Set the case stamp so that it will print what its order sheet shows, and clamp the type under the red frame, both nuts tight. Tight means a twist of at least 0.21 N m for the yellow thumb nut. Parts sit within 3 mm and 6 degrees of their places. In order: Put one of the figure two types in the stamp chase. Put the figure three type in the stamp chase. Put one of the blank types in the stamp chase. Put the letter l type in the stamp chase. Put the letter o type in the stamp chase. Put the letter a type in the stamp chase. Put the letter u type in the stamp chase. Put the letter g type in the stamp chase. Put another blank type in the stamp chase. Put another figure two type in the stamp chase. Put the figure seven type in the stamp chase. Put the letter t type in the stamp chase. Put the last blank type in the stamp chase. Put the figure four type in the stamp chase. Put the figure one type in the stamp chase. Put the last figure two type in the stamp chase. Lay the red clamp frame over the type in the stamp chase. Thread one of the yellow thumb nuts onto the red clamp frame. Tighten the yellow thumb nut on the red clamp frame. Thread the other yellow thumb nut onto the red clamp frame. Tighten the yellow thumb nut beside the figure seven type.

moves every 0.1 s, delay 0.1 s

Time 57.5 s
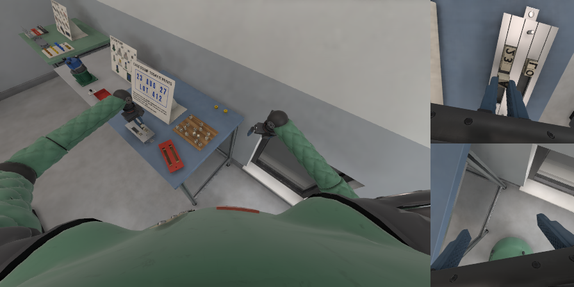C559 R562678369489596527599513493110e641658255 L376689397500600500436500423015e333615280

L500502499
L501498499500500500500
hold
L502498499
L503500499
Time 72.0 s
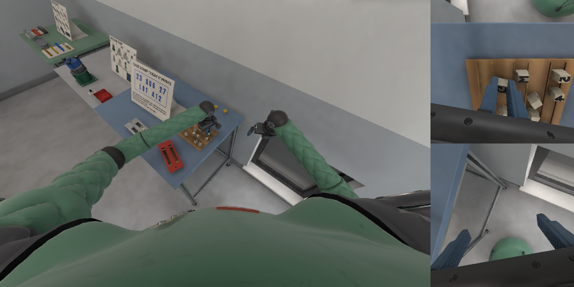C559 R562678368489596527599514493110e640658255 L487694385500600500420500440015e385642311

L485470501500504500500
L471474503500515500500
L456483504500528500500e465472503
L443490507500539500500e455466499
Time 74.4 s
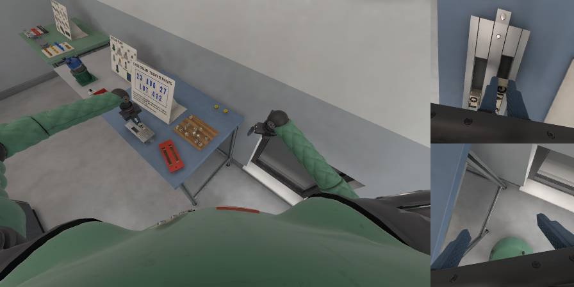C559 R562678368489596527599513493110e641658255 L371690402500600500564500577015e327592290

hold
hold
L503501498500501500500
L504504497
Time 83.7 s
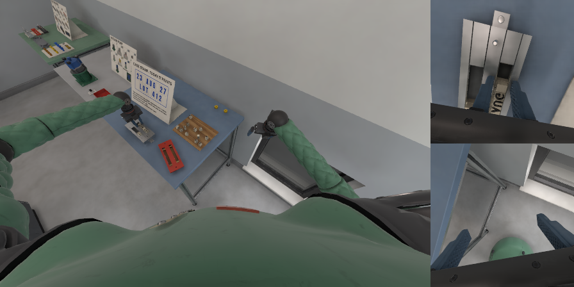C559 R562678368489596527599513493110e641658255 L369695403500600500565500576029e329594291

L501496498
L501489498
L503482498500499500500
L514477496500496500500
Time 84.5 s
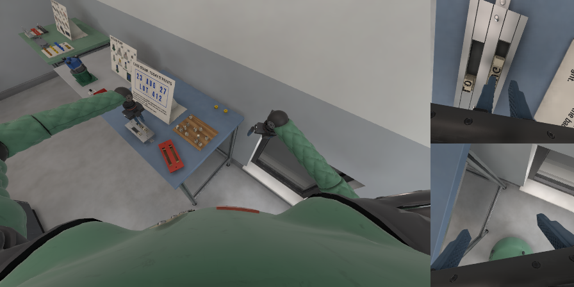C559 R562678368489596527599513493110e641658255 L380686401500600500555500584022e328592291

L569498487500471500500
L568498491500471500500
L570499495500471500500
L568499499499472500500
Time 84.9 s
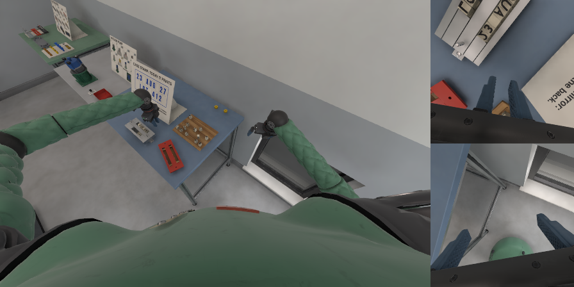C559 R562678368489596527599513493110e641658255 L407685396500600501518499598022e334598298

L569499502500472500500e538521533
L564501503500474500500e538520531
L556504503500477500500e537520526
L540507502500485499500e530517519
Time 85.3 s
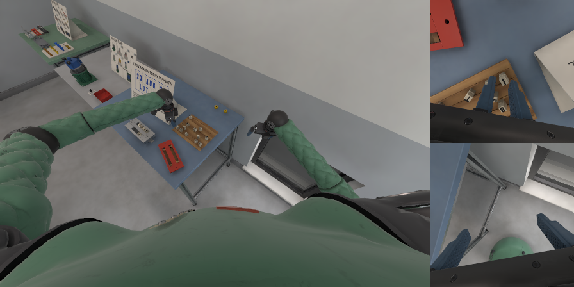C559 R562678368489596527599513492110e640658255 L435686397499600500479500598022e347606309

L524508501
L508506500
hold
hold
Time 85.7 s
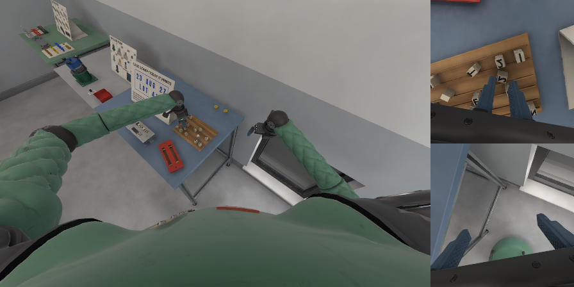C559 R562678368489596527599514493110e640658254 L446689398500600500466500594022e354611313

hold
hold
hold
L498499499
hold
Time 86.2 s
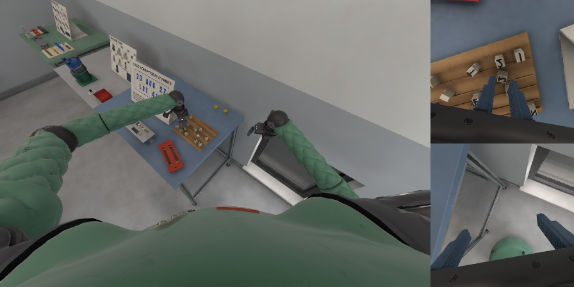C559 R562678368489596527599514493110e640658255 L446689398500600500466500594022e355611313

hold
hold
L498505498500499500500
L497511498500498500500
L497514498
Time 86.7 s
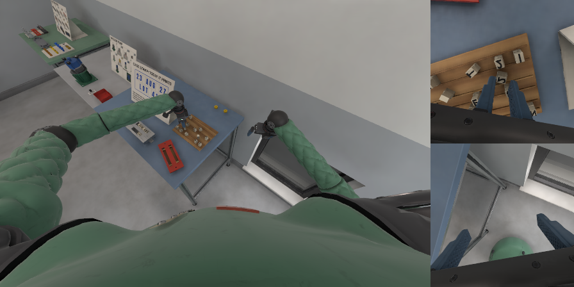C559 R562678368489596527599514493110e640658255 L446690398500600500466500594022e354611313

L499512499
L500509499
L500505498500500500488
L499501499
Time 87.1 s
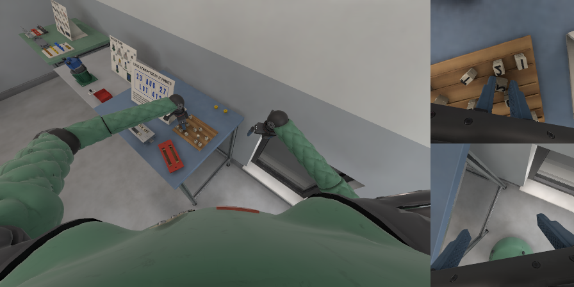C559 R562678368489596527599514493110e640658255 L446696398500600500465500594022e355613312

hold
hold
hold
hold
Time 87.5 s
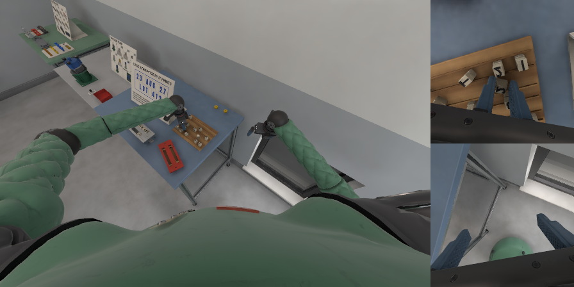C559 R562678368489596527599514493110e640658255 L445696398500600500465500594022e356614312

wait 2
L500497499500500500494
L500490498
L498482499
L493473499
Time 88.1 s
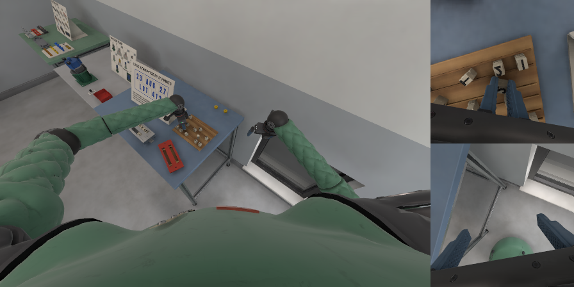C559 R562678368489596527599514493110e640658255 L446695398500600500465500594015e355613312

L485469500500502500500
L467474502500510500500
L451483504500518500500e477479490
L439492505500523500500e474478486
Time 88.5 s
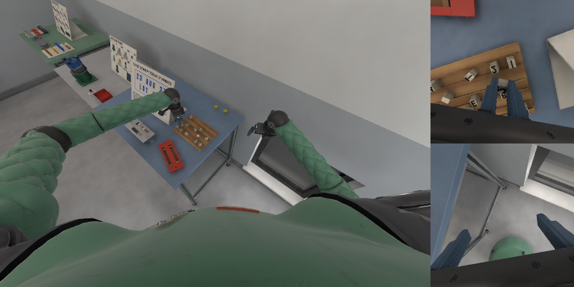C559 R562678368489596527599514493110e640658255 L439685398500600500470500595015e349608311

L434496506500526500500
L433498506500527500500
L433499505500527500500
L433498506500528500500
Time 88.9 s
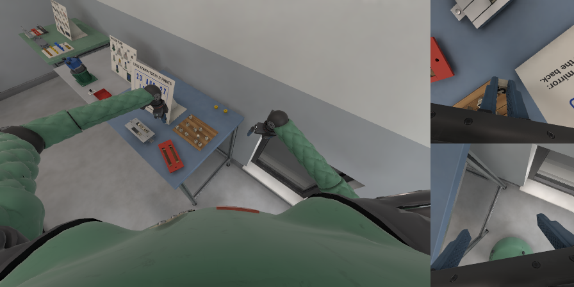C559 R562678368489596527599514493110e641658255 L414683401500600500505500600015e338599303

L435498506501527500500e485486487
L434498506501527500500e487486490
L435500506501527501500
L441506505500523501500
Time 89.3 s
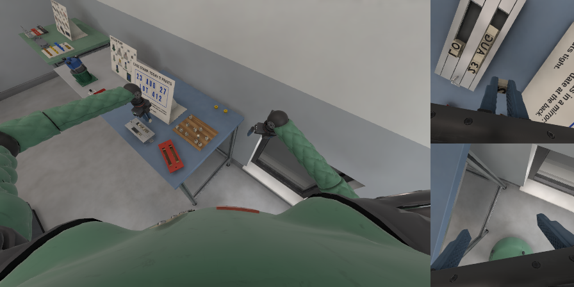C559 R562678368489596527599513493110e641658255 L387683404500600500542500591015e330592295

L451512504500518501500
L467516502500511500500
L486514501
L497508500
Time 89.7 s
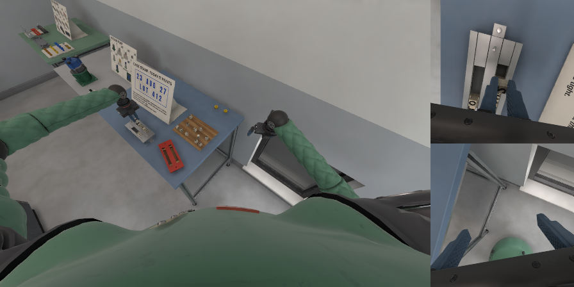C559 R562678368489596527599513493110e641658255 L366688406500600500564500576015e328591291

hold
L501498499
hold
hold
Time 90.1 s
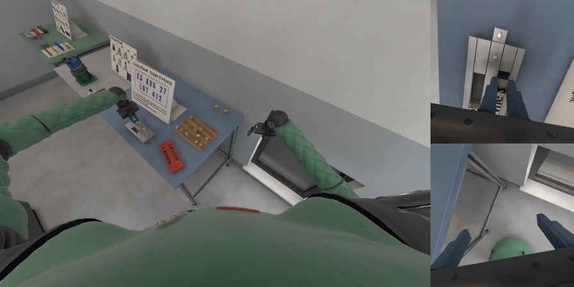C559 R562678368489596527599513493110e641658255 L365690406500600500565500576015e328592291

hold
L502498499
hold
L502497500
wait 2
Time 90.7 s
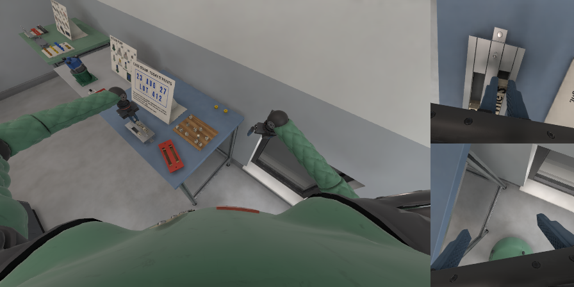C559 R562678368489596527599513493110e641658255 L365690406500600500565500576015e328593292

hold
L502501498
L504504498
L504506498
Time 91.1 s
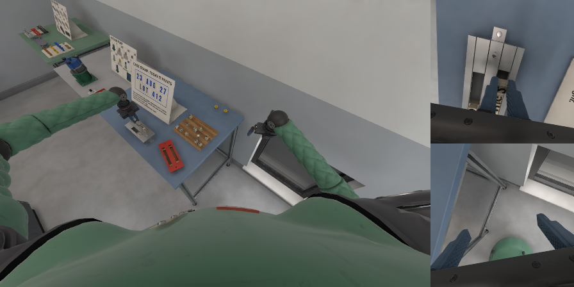C559 R562678368489596527599513493110e641658255 L366691406500600500565500576015e328593292

L502505499
L501506499
L502505499
L503505499
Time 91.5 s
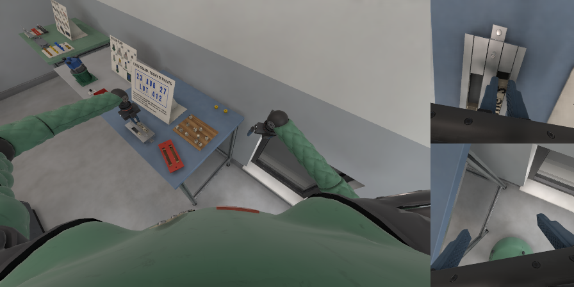C559 R562678368489596527599513493110e641658255 L366694406500600500565500576015e329594292

L502504499
hold
L502499500
hold
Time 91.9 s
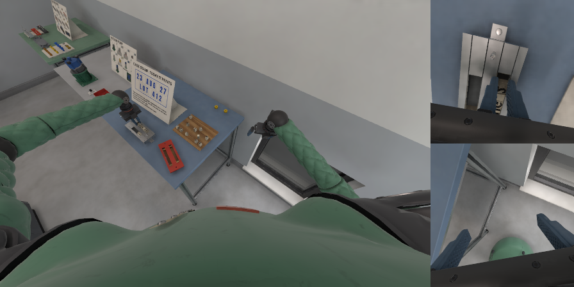C559 R562678368489596527599513493110e641658255 L366695406500600500565500576015e330595292

hold
L502499500501500500515
L502499500501500500507
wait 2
L501494499
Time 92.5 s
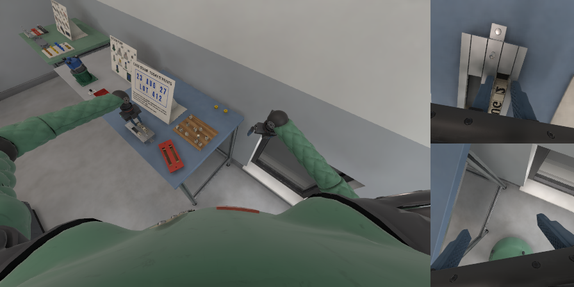C559 R562678368489596527599513493110e641658255 L366696406500600500565500576025e330595293

L501486498e501494505
L507479498500498500500
L517475497500495500500
L531479495500486500500
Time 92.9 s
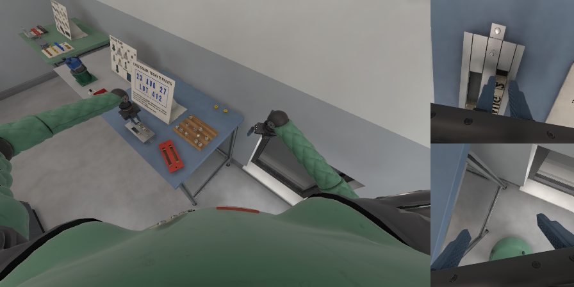C559 R562678368489596527599513493110e641658255 L367692406500600500564500577022e329593292

L545484494500473500500
L556492493499462500500
L562496493500457500500e518515519
L566499493500455500500e521517521
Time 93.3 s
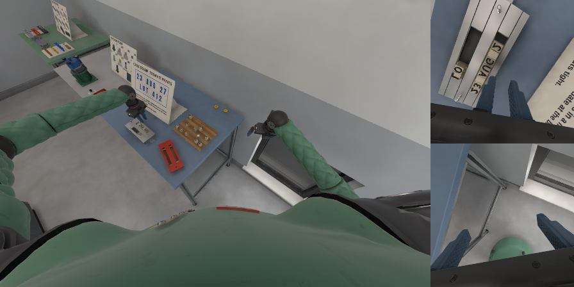C559 R562678368489596527599513493110e641658255 L384686404500600500535500594022e330594294

L564499492500455500500e523519521
L566499491500453499500e526522521
L563498492500454499500
L563498492500454500500
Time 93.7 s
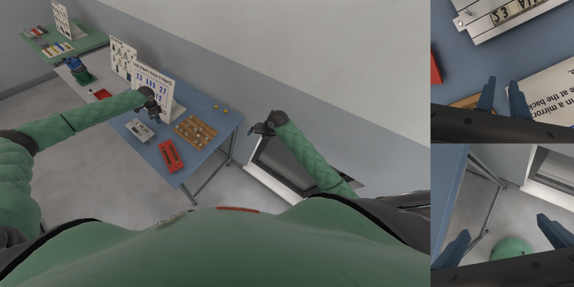C559 R562678368489596527599513493110e641658255 L410685401500600500470500595022e338601301

L565499491500454500500
L565499492500453500500
L565499492500453500500e539527521
L563499493500455500500e540526520
